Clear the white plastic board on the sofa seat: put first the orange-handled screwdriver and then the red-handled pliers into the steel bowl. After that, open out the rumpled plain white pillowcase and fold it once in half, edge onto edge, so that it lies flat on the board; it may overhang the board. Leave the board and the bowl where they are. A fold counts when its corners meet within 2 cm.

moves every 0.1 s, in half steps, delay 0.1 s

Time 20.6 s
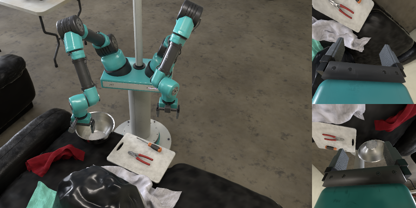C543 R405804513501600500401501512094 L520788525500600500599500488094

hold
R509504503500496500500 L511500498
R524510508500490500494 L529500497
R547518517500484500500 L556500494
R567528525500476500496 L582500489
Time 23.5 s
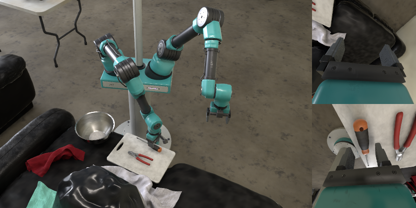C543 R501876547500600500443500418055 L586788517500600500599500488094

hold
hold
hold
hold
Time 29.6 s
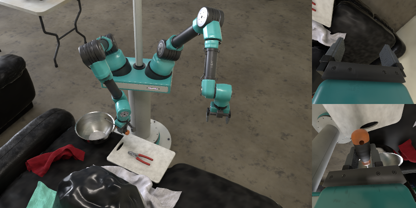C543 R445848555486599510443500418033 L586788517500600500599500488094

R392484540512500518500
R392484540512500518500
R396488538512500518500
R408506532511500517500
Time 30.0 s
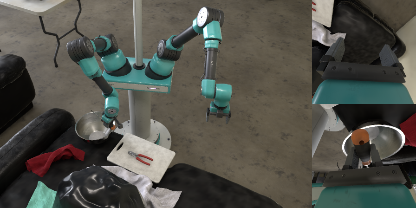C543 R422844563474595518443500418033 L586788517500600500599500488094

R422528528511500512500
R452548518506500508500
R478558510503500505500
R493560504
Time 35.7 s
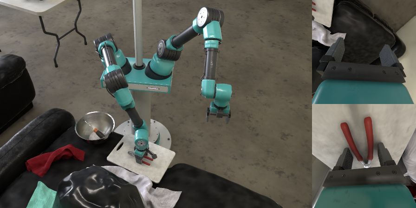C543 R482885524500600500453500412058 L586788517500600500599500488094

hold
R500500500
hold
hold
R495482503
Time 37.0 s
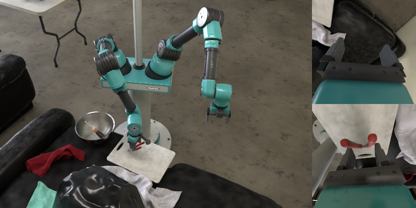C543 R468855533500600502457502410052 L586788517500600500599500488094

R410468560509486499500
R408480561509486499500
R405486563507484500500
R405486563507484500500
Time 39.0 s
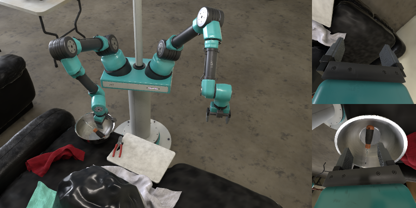C543 R422847563500599515455513412066 L586788517500600500599500488094

R568502450496578512500
R568502450496580512500
R567502449495580511500
R568506447495580511500
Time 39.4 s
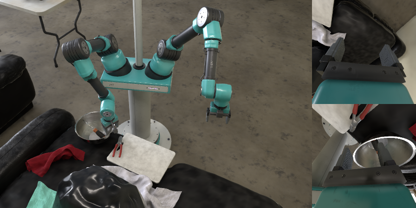C543 R437848552500599512412505453066 L586788517500600500599500488094

R565510450498580511500
R552536456497568509500
R536570464497552507500
R516590477498532504500
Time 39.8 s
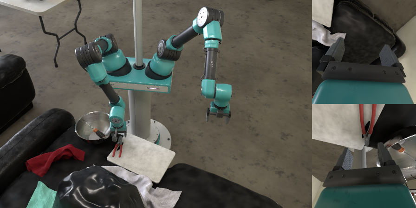C543 R448856542499599511400498503066 L586788517500600500599500488094

R498592489
R491578497
R492554498
R494528499
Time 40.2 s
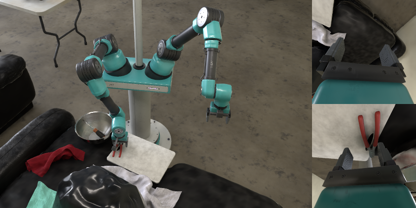C543 R448872541498599511400497508066 L586788517500600500599500488094

R497510499500500500500
hold
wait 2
R497502499
R494506499503502501500
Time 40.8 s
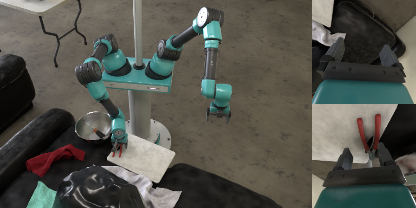C543 R447874540498599511400497508066 L586788517500600500599500488094

R493508497
R495508496
R494508494501500502500
R494508494
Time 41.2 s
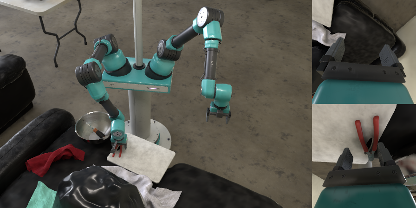C543 R446875540498599512400497509066 L586788517500600500599500488094

R492508496500500500500
R492510496
R492510496
R492508496
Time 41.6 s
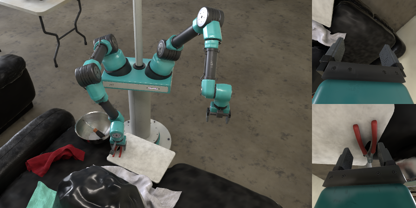C543 R444877539498599512400497509066 L586788517500600500599500488094

R495508496
R495508496
R493508497
R492508496
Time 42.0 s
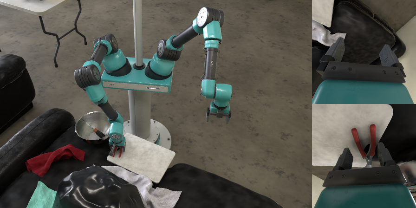C543 R443879538498599512400497509066 L586788517500600500599500488094

R494508494
R494508494
R494508499
R495510503
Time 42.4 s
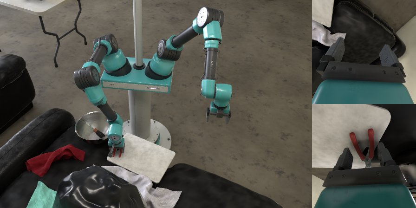C543 R442881537498599512400497509066 L586788517500600500599500488094

R496510505
R499508506
R503508508
R501508509
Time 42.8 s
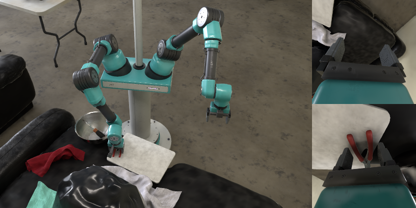C543 R441883538498599512400497509066 L586788517500600500599500488094

R500508507
R500510507
R500510507
R501510504
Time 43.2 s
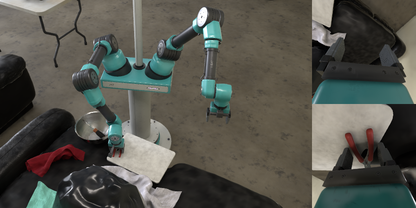C543 R441885540498599512400497509066 L586788517500600500599500488094

R501510504
R501510502
R500510500
R500500500
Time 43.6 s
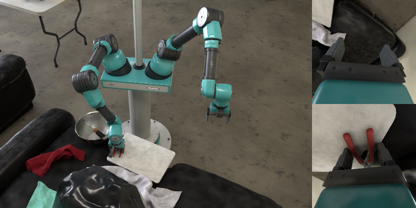C543 R441886540498599512400497509066 L586788517500600500599500488094

hold
hold
hold
hold
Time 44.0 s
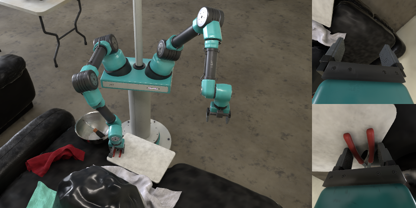C543 R441886540498599512400497509066 L586788517500600500599500488094

hold
R500498500
R500498500500500500473
R500498500
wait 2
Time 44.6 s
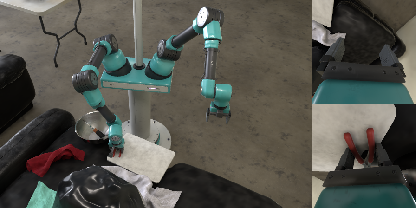C543 R441886540498599512400497509055 L586788517500600500599500488094

hold
hold
R506484494
R511466488
R513442484
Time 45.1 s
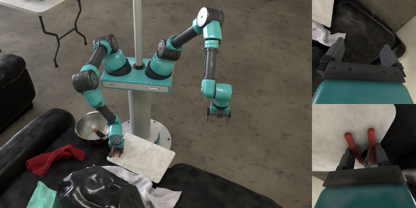C543 R442884539498599512400497509054 L586788517500600500599500488094

R514422488
R507404496
R499398506
R487400516
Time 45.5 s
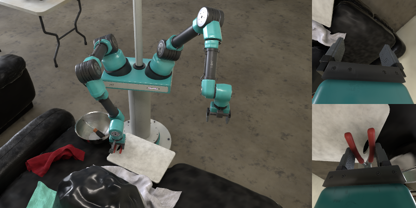C543 R444866538498599512400497509054 L586788517500600500599500488094

R478412522
R476434521
R481456518
R489480509
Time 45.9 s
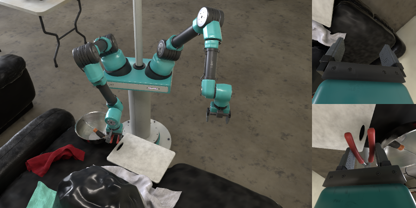C543 R440849542498599512400497509054 L586788517500600500599500488094

R496494505
hold
hold
R483500507501498502500
